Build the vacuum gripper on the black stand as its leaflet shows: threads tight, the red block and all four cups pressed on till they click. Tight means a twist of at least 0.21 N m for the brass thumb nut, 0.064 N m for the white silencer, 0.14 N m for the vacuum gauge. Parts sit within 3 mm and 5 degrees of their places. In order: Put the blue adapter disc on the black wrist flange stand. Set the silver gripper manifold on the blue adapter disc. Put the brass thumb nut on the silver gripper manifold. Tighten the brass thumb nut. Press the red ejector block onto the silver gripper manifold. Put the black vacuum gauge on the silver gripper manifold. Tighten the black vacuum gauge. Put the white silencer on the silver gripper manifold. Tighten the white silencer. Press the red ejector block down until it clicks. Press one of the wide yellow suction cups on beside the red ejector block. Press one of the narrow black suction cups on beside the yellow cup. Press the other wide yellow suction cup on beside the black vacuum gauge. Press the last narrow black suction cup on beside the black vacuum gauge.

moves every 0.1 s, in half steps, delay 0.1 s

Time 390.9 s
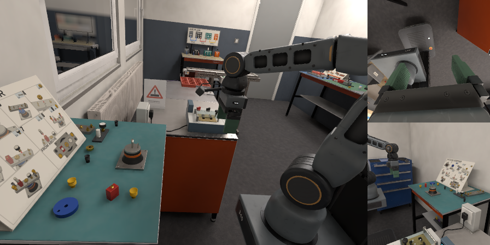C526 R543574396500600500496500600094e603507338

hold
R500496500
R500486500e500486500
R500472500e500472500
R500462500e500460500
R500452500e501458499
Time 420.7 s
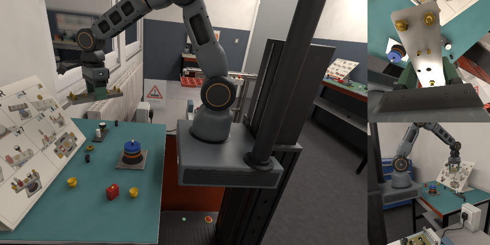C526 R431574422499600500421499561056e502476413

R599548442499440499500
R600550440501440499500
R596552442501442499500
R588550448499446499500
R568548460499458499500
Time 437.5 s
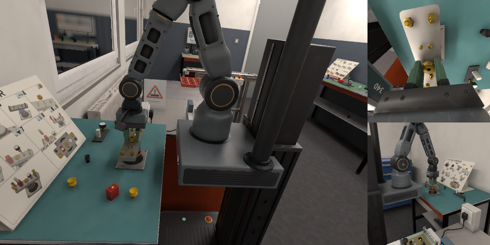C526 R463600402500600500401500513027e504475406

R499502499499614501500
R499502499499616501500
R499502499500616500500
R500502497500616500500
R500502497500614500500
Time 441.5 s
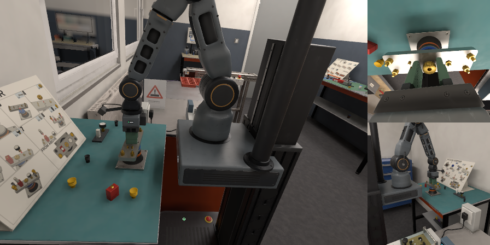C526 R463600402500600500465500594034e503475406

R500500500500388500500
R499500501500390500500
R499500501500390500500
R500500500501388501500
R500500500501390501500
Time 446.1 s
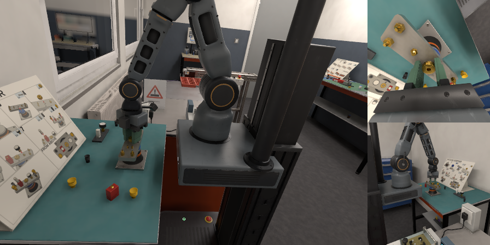C526 R463600402500600500578500437027e503475406

R498502496500608500510
R498502496500568500507
R498502496499528501500
R498502496499506501500
hold
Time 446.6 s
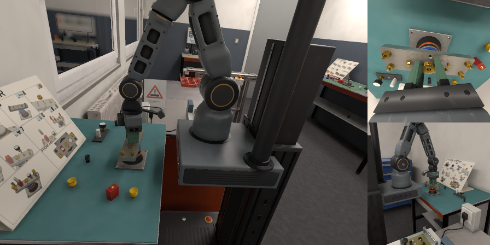C526 R463601402500600500537500407033e503475406

hold
R500500503500494500500
R500500503500456500500
R500500500500416500500
R500500500500394500500
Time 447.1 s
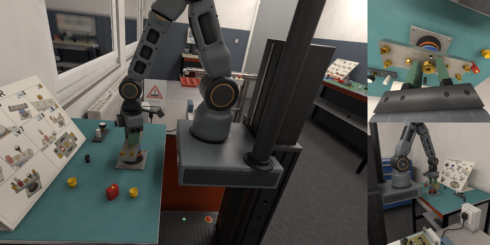C526 R463601402500600500563500422034e503475406

R500500500500388500500
R500500500500390500500
R500500500500390500500
R500498500500388500500
R500498500500390500500
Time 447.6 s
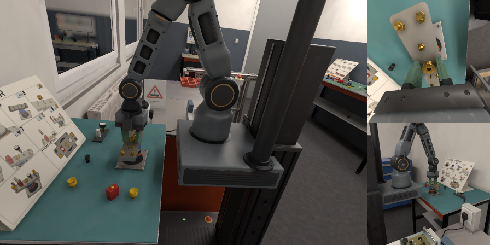C526 R463601402500600500599500512034e503475406

R500500500500390500500
R500500500500388500500
R500500500500388500500
R500500500500390500500
R500500500500390500500
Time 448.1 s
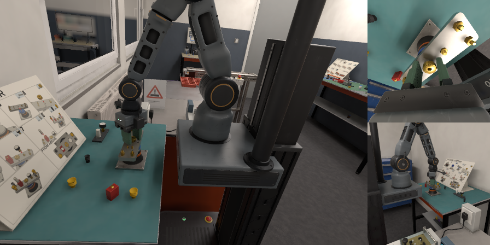C526 R463601402500600500552500586034e503475406

R500500500501390501500
R500500500501390501500
R500500500500388500500
R500500500500388500500
R500500500500388500500
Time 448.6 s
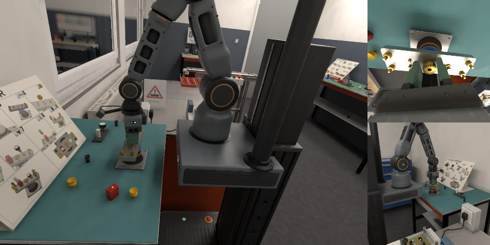C526 R463601402500600500447500585034e503475406

R501500501500390500500
R499500501500390500500
R500500500500390500500
R500498500501388501500
R500498500501390501500
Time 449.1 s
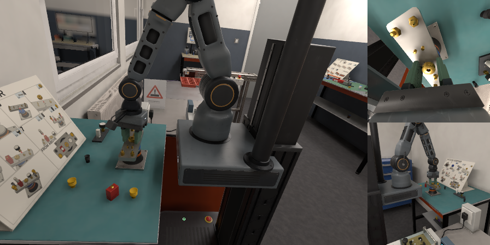C526 R463601402500600500400500500034e503475406

R500500500500388500500
R500500500500388500500
R500500500500390500500
R500500500500390500500
R500500500500396500466
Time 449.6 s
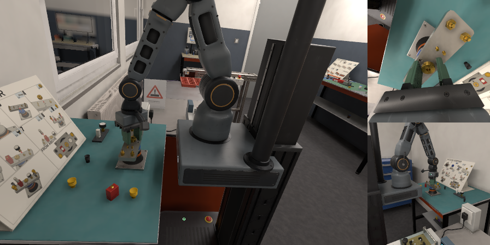C526 R463600402500600500438500422034e503475406

R500500500501422501500
R500500500501454501500
R500500500500480500500
hold
hold
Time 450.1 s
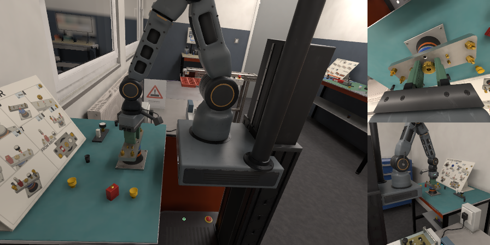C526 R464601402500600500484500401027e503475406

hold
hold
R497500497500546500500
R497500497500592500500
R497500497500614500500
R499500499500616500500
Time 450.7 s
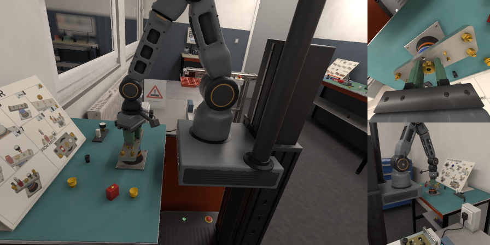C526 R464601402500600500445500416027e503475406

R499500499500614500500
R499500499499616501500
R499500499499616501500
R499500499500616500500
R499500499500614500500
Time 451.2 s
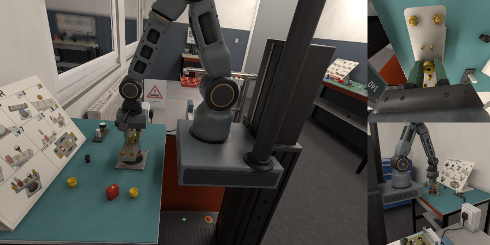C526 R463601402500600500400500504027e503475406

R499500499499614501500
R499500499499612501500
R499500499500614500500
R500500497500614500500
R500500497500614500500
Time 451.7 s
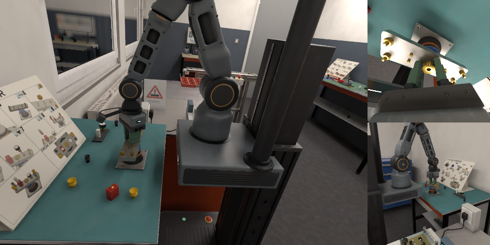C526 R463601402500600500451500587027e503475406

R500500497499614501500
R500502497499614501500
R500502497500612500500
R500502497499612499500
R500502497499614499500
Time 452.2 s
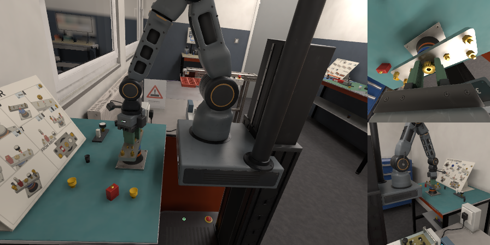C526 R463601402500600500540500592027e503475406

R500502497499612501500
R500502497499612501500
R500502497499612501500
R498502496499614501500
R498502496499614501500
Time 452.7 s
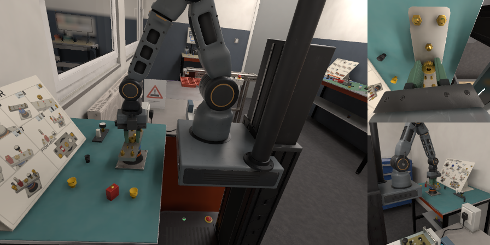C526 R463601402500600500600500503027e503475406

R498502496499612501500
R498502496499614501500
R498502496499614501500
R498502496499606501510
R498502496499568501507
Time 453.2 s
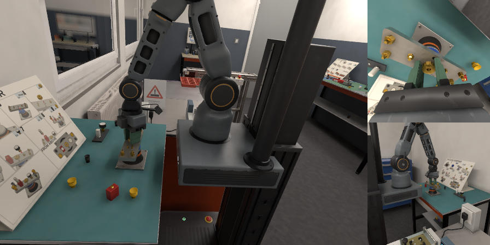C526 R464601402500600500555500416027e503475406

R498502496500526500500
R499502499500504500500
R500500503500494500500
R501500501500456500500
R501500499500414500500
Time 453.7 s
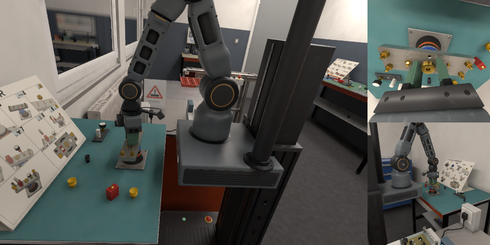C526 R463601402500600500538500408034e502476406

R500500500500392500500
R500498500500390500500
R500498500500390500500
R500500500500390500500
R500500500500390500500
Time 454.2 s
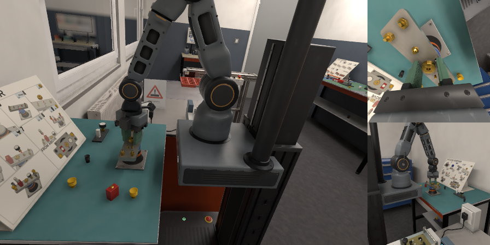C526 R463601402500600500598500482034e503475406

R500500500500388500500
R500500500500388500500
R500500500500388500500
R499500501500390500500
R500500500500388500500
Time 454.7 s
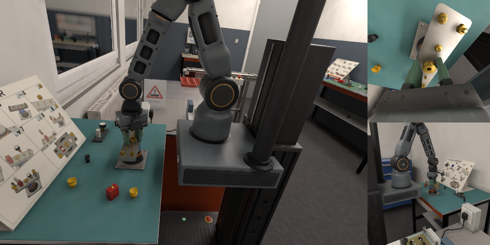C526 R463601402500600500568500574034e503475406

R500500500500388500500
R500500500500388500500
R500500500501390501500
R500500500501390501500
R500500500500388500500
